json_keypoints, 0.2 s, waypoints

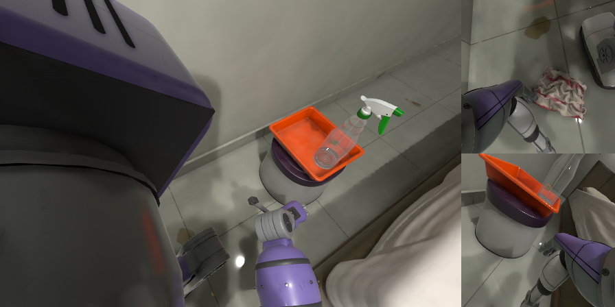R 472 95 229, 0 0 -100, 100 0 0, 96, tips 15 -12 123, 21 106 124, 4 106 125, -13 107 122. L -132 267 49, -58 -28 -77, -68 -36 64, 96, tips 15 12 123, 20 -101 126, 4 -102 126, -12 -107 122. Head 60 58. Camera 241 59 870, 27 46 -85, 87 -50 0
{"right": {"points": [471.8, 94.7, 348.8, 413.7, 94.6, 228.9, 529.7, 94.7, 228.8], "thumb": [14.9, -12.0, 123.1], "index": [21.1, 105.6, 124.2], "middle": [3.9, 106.3, 125.3], "ring": [-12.6, 106.7, 121.6]}, "left": {"points": [-62.5, 300.5, 141.1, -171.0, 245.7, 86.5, -92.7, 287.6, 11.9], "thumb": [15.1, 12.2, 123.0], "index": [20.2, -101.4, 125.6], "middle": [3.6, -102.4, 125.9], "ring": [-12.3, -107.5, 121.8]}, "head": [1.047, 1.012]}

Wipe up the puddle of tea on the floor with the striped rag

{"right": {"points": [471.7, 94.8, 348.8, 413.7, 94.7, 228.8, 529.7, 94.8, 228.8]}, "left": {"points": [-33.3, 323.9, 140.6, -143.9, 284.3, 77.5, -57.0, 320.3, 9.5], "thumb": [15.0, 12.0, 123.1], "index": [19.4, -115.2, 119.7], "middle": [2.6, -116.4, 122.9], "ring": [-12.6, -106.9, 121.5]}, "head": [1.048, 1.012]}
